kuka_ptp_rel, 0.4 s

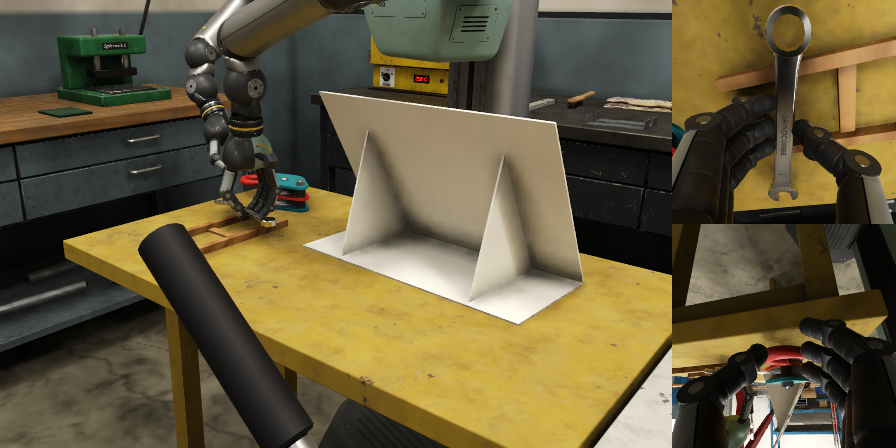R joints 79 71 -115 105 -42 28 -69, 379 -256 899, -15 66 -73, -98 -22 1, 28, tips 0 -23 144, 23 22 146, 0 22 146, -23 22 146. L joints 85 17 -108 97 -67 -6 -7, 463 24 896, -2 -7 -100, 100 7 -3, 13, tips 0 16 145, 23 -15 146, 0 -15 147, -23 -14 147. Torso joints 828. Base. Camera 864 1139 1263, -44 -84 -32, -89 46 0

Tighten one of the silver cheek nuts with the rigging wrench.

R: GRIP(28.3)
L: PTP_REL {A1 -0.83, A2 0.18, A3 -0.32, A4 -0.47, A5 1.08, A6 -0.64, A7 -0.77}
L: GRIP(0.3)
